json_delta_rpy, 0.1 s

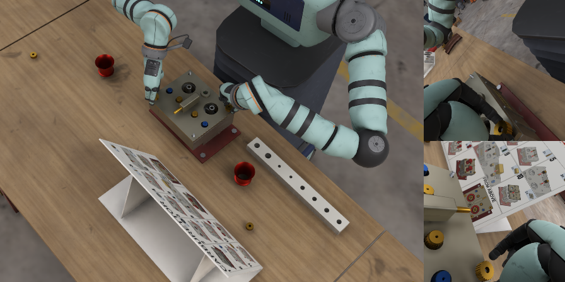R 461 -99 923, 0 0 -100, 89 46 0, 20, tips 12 16 104, 13 62 105, 5 37 62. L 352 69 922, 0 0 -100, 20 98 0, 7, tips 13 -24 104, 13 -52 105, 5 -38 53. Base. Camera 1057 512 2143, -42 -29 -86, -65 76 6

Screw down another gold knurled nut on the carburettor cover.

{"right": {"grip": 0.26}, "left": {"rotation": {"roll": 0.0, "pitch": 0.0, "yaw": -0.2}, "grip": 0.00}}
